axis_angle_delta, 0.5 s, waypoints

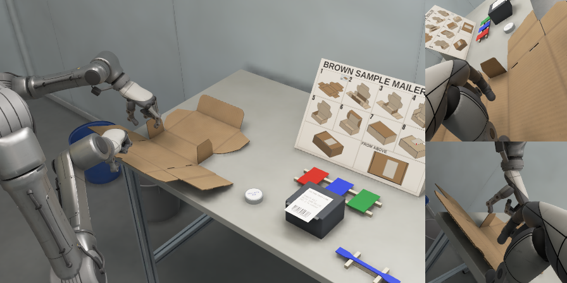R 445 -35 923, 32 19 -93, 80 48 37, 27, tips 15 21 122, 16 81 124, 7 47 80, -11 44 71. L 622 56 908, 5 -1 -100, -40 92 -3, 38, tips 13 -13 128, 16 -87 128, 7 -47 81, -10 -44 72. Base. Camera -249 -1177 1846, 56 60 -57, 69 -72 -8

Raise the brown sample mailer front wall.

right position: 0.0 0.0 0.0; rotation: -0.82 0.21 0.54 0.1; gripper: 2.9; thumb: 0.0 -0.1 0.0; index: -0.1 0.1 0.0; middle: 0.0 0.0 0.0; ring: 0.0 0.0 0.0
left position: -0.1 -1.0 -6.6; rotation: 0.24 -0.08 -0.97 9.8; gripper: 5.3; thumb: -0.3 1.0 0.6; index: 0.0 -1.1 0.7; middle: 0.0 0.0 0.0; ring: 0.0 0.1 0.0
base: 0.0 0.0 0.0
